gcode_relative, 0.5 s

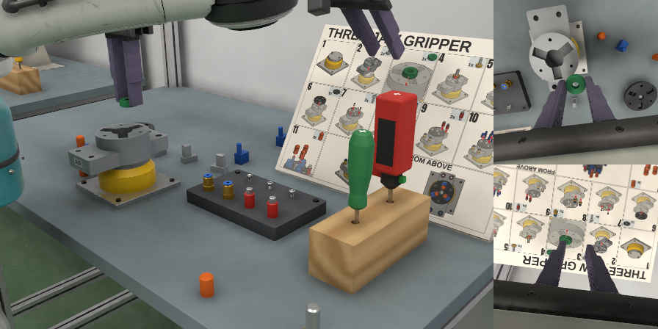R 707 -171 250, 66 17 -73, -25 97 0, 35. L 362 128 158, 0 1 -100, -25 97 0, 34. Base. Camera 53 -853 414, 46 81 -37, 86 -50 -3

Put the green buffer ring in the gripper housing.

T2 G91 G1 X-30.9 Y-38.8 Z-23.8 A0.0 B0.0 C0.0 S24.0
